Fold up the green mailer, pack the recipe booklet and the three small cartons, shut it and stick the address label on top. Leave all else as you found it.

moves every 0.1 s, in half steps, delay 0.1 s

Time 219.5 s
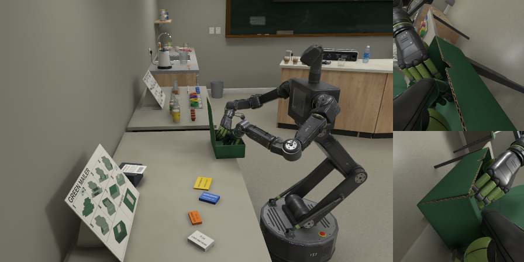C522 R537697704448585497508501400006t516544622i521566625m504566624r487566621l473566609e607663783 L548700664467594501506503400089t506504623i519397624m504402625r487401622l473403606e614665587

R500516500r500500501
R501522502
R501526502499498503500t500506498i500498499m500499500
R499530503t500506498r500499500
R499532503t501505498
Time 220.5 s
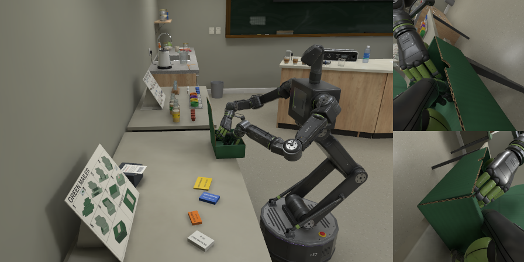C522 R537698703448585496507499400007t515542623i521564624m504565624r487564621l473566609e607663783 L548700664467594501506503400088t506503623i519397624m504402625r487401622l473403606e614665587

hold
R499528503t503516494i499494499m500497499l500499500 L503516493
R499524503t504527486i499487496m500493498r501496499l500498500 L503510493
R501516502501498502500t505532482i499485495m500492497 L500500493
R503506501l500498500 L494488494
R503500498 L480484494
R503496498498500501500r500495499l500498500 L466484496502498499500
R503494498i500485494 L462488496t500501500
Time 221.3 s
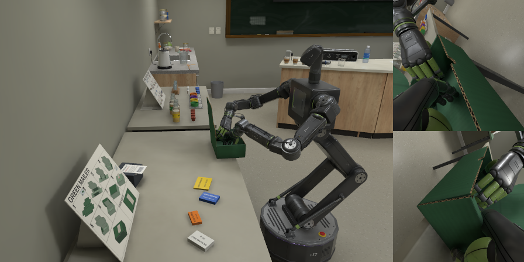C522 R537698703449586496508500400004t514544622i520563624m504563624r488564621l473564609e607663783 L546698663469595501506503400087t515504624i521402625m504402625r487401622l473403606e613663587

R503496501500500500500l500499500 L507498500
R503498501
hold
hold
hold
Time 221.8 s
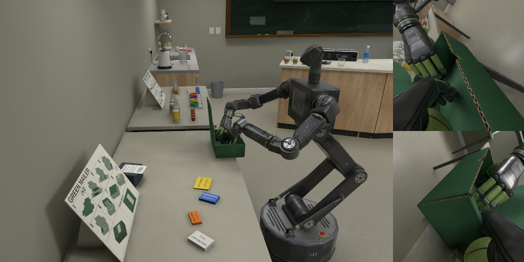C522 R537697703449586497507500400004t515544622i521563624m504563624r487563622l473563609e607663783 L544697663469595501507503400088t515505624i521402625m504402625r487401622l473403606e612663588

R502496499497500502500 L472494494
R503492498498500504500 L449490490498500501500
R502492499 L455492493
R500496500498500501500 L473496496
hold
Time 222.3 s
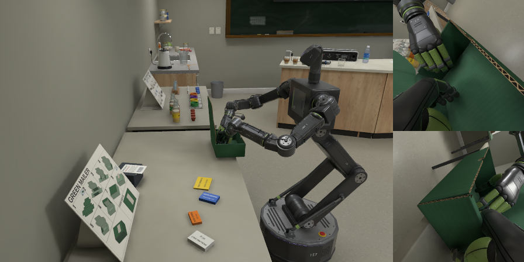C522 R537697703448585496507500400004t515544622i521563624m504563624r487563622l473563609e608663784 L536697661469595500507502400088t515505624i521402625m504402625r487401622l473403606e608661592

hold
R503496498
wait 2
Rr501494498l500501500
hold
R504496500 L502500496
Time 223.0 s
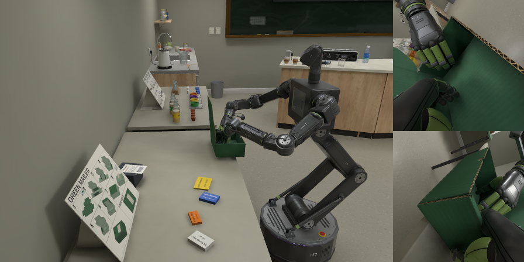C522 R537697703448585496507499400004t515544622i521563624m504563624r488563622l473563609e608663784 L535696661469595500507502400088t515505624i521402625m504402625r487401622l473403606e607660593

Rr500495498l500499499
hold
hold
B503500500
B513499500
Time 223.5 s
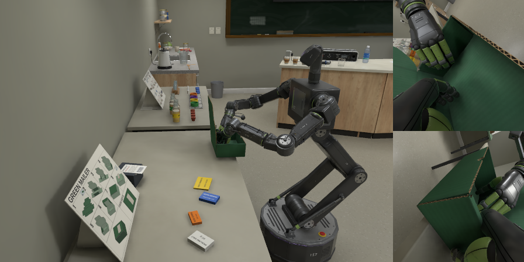C522 R537697703448585496507499400004t515544622i521563624m504563624r487563621l473564609e608663784 L535697661469595500507502400088t515505624i521402625m504402625r487401622l473403606e608660592

B526498500
R494500499 B536497500
B538497500
B532497500
B519498500
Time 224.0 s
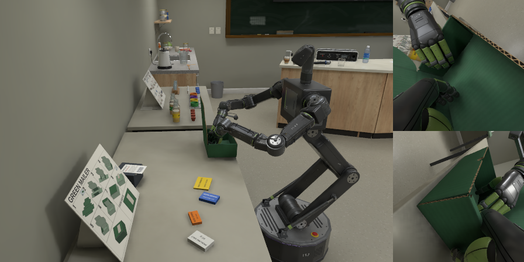C522 R522697703448585496507500400004t515544622i521563624m504563624r487563621l473564609e593663783 L520697660469595500507502400088t515505624i521402625m504402625r487401622l473403606e593660592

hold
hold
hold
R496500498497500499500
hold
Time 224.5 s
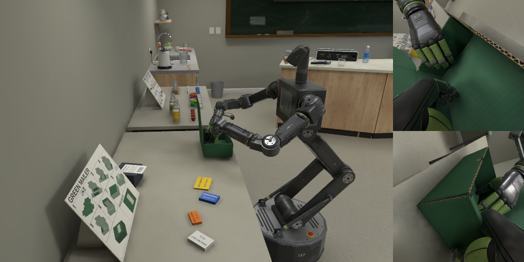C522 R519696703447585496507500400004t515544622i521563624m504563624r487563621l473564609e589663784 L517696660468595500507502400088t515505624i521402625m504402625r487401622l473403606e589660591

hold
Lt501499500
hold
hold
hold
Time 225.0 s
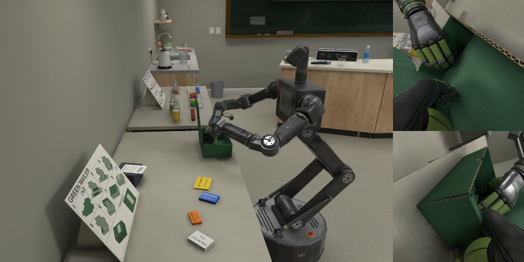C522 R518696703448585495507499400004t515544622i521563624m504563624r487563621l473564609e589663783 L515697660469595500507502400088t515505624i521402625m504402625r487401622l473403606e589660592

R501498497497498502500t502518492i500492498m501496499r500497499 L514498503
R498496494493494504500t500502500i500499500m500499500r500499500 L529496508
R500492493490494507500t500498500i500502500m500502500r500502500l500502500 L543496508
R506486494489494505500t500497500i500504500m499504500r500504500l500504500 L551498510
R515470497t500486500i500511500m500510500r500506500l498509500 L543508508
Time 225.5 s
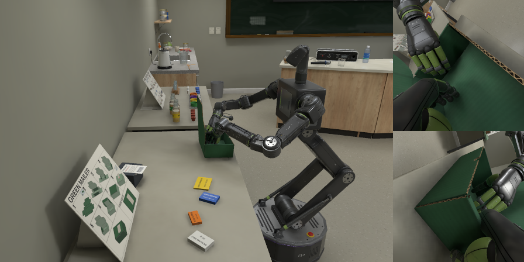C522 R517696702446583490511495401007t514541624i521563624m504564624r487564622l473564609e590663784 L521696662469595500507502400088t515505624i521402625m504402625r487401622l473403606e591662589

R521452503497498502500t501469500i500522501m500520501r500518500l499521500 L528516506
R524434508497500499500t501470501r500514500l500519500 L513520501
R525426513497502495500t500481500i500510500m500510500r500513500l501512500 L504520500
R516436521493508490500t500494500i500501500 L502520499
R505454530489514483500 L501524497501500497500
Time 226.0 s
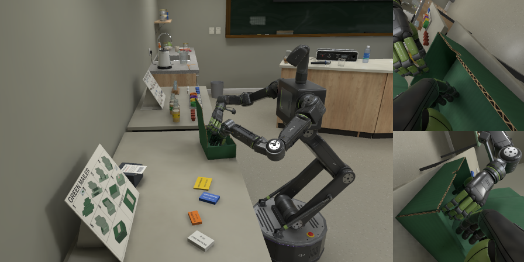C522 R523682703446583486512491401059t515510624i521585625m504584625r487582622l472587609e591659788 L528699663468595500507502400088t514506624i520402625m504402625r487401622l473403606e594664587

R498470534483516478500 Li501499500
R492482536482518476500 Li502499500
R490488540482520476500 Lt503498501i502498500
R490486540481520474500 Lt503497501i503498500
R492484539481520474500 Lt504497501
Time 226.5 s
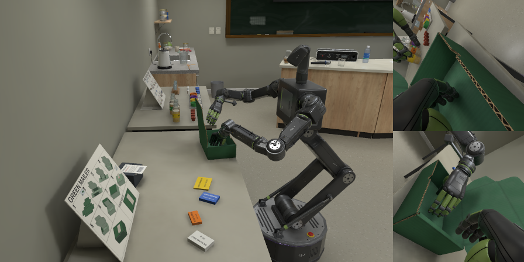C522 R523674713460589480493475403060t515510624i521584625m504584625r487585622l473587609e595655794 L528699663468595500507503400089t513506624i520403625m504402625r487401622l473403606e594665587

R493486538482520476500 Lt504497501
R492486539482520476500 Lt504496501i503497500
R492486539482520476500
R492488536481520474500
R488488534481520474500 Lt504496502
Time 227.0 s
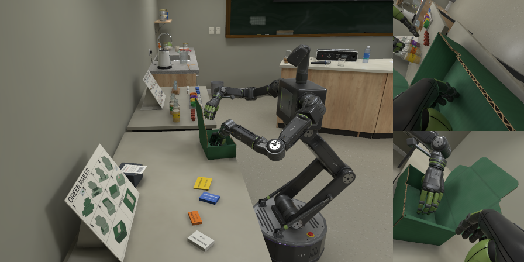C522 R522670724477592469467462413060t515510624i521584625m504584625r487585622l473587609e600652799 L528699663468595500508503400088t514506624i521403626m504402625r487401622l473403606e594665587

R483490525482520476500 Lt505496502
R478492517482520476500
R472492508482520476500 Li503497499
R470492505482520476500 Lt505496500
R471494502482520476500
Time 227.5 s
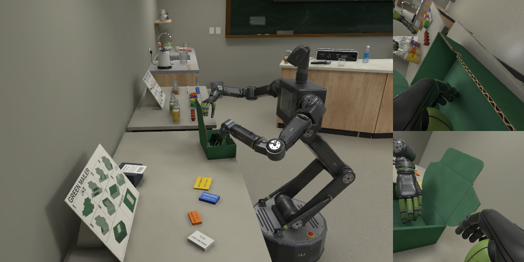C522 R518667730491589455442458430060t515510624i521584625m504584625r487585622l473587609e601652799 L527699663468595500508503400088t514505625i521402626m504402625r487401622l473403606e594664587

R471494502482520476500
R469494503482520476500 Li502497500
R469494503482520476500 Lt505495501
R471494502482520476500
R469492503482520476500e487494494 Lt505495501
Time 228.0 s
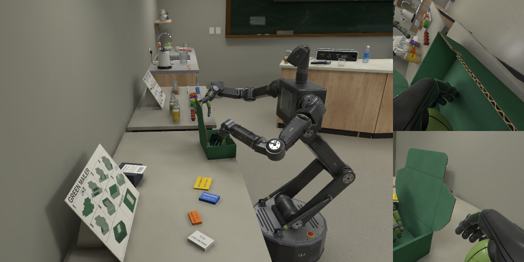C522 R510666731501580440421463450060t515510624i521584625m504584625r487585622l473587609e597653796 L527699663468595500508503400089t515506624i521401625m504402625r487401622l473403606e594664587

R468494502482520476500 Lt505494501i502499500
R464494499482522476500
R454494492482520476500 Li501500499
R444492486482520476500
R437494479482520476500 Li501501500
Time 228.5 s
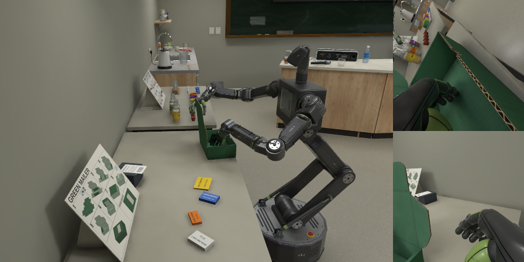C522 R501664731505567426407476473060t515510624i521584625m504584625r487585622l473587609e591653793 L527699663468595500508502400090t515506624i521400625m504402625r487401622l473403606e594664587

R432492475482520476500 Lt506493502
R430492473483520478500 Li501502501
R437494476484520479500 Lt506492502
R452494481487516484500
R470496486493510490500 Li501503500
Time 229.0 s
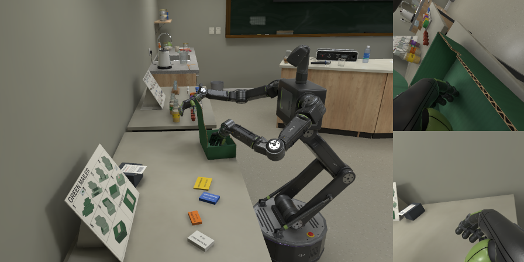C522 R482661725503551414400495493060t515510624i521584625m504584625r487585622l473587609e578652780 L527699663468595500507502400090t515506624i521400625m504402625r487401622l473403606e594664587

R486498493 Li501503501
Lt506492502
R502498499500500500500 Lt506491501
Li501504501
R501498497
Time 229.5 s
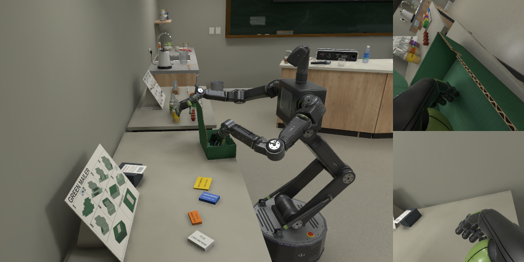C522 R478661723502548412400500498060t515510624i521584625m504584625r487585622l473587609e575651776 L527699663468595500507502400090t515506624i521400625m504402625r487401622l473403606e594664588

R503498486500498500500
R505500471500496500500 Lt506490502i501505501
R508500454500494500500
R514500444500492500500e492500488
R519500445500492500500 Lt507489503
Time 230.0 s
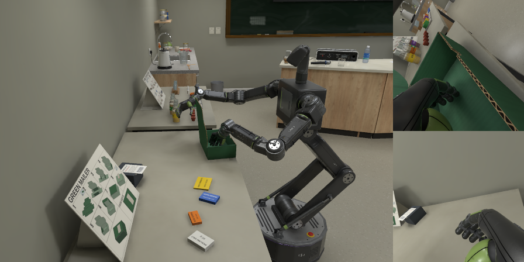C522 R480661716505548412400500494060t515510624i521584625m504584625r487585622l473587609e575651775 L527699663468595500507502400090t515506624i521400625m504402625r487401622l473403606e594664587

R525498453500492500500 Li500506501
R540500474
R554496496 Lt507489502
R560498509 Li500506501
R562498508 Lt507488501
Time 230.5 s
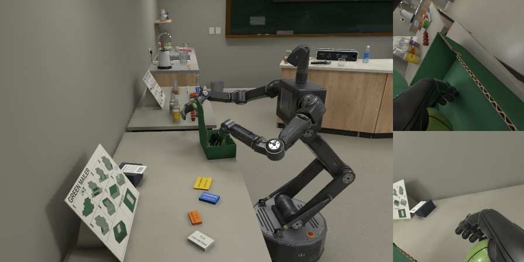C522 R490661709509548413401500490059t515510624i521584625m504584625r487585622l473587609e578653779 L527699663468595500507502400090t515506625i521401625m504402625r487401622l473403606e594664588

R562500496t500499500 Li501507501
R558502484500498500500t500497500
R546500468e516494521
R532494453t502495500 Lt507487502
R514490441 Lt507486502i500508502
